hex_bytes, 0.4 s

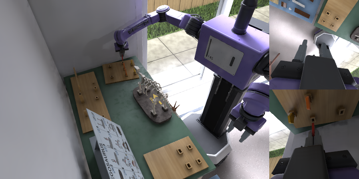R -135 931 1214, -7 95 30, -97 0 -22, 6. L 350 672 381, 0 100 0, -59 0 80, 40. Base. Camera 1822, -3 74 68, 100 4 0

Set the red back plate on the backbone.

9527A64E77DD7F977EFA780080080080080080091B800800800
